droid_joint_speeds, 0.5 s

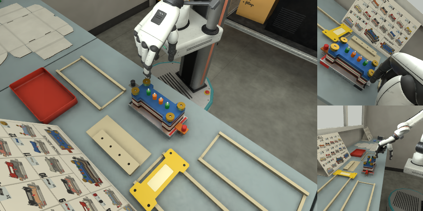R joints -57 -12 132 -51 43 56, 366 344 102, 0 0 -100, 96 29 0, 70, tips 21 0 177, 20 121 179, 9 62 105, -14 57 93, -30 56 84. Torso joints 428. Base. Camera 632 754 561, -32 -48 -82, -85 53 2

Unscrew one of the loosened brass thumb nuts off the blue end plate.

[0.07, 0.15, -0.14, 0.04, -0.05, -0.06, 0.44, 0.000, 0.000, 0.000, 0.002, 0.016, -0.001, 0.000, 0.000, 0.000, 0.000, 0.000, 0.000, 0.000, 0.000, 0.000, 0.000, 0.001, 0.000, 0.001]
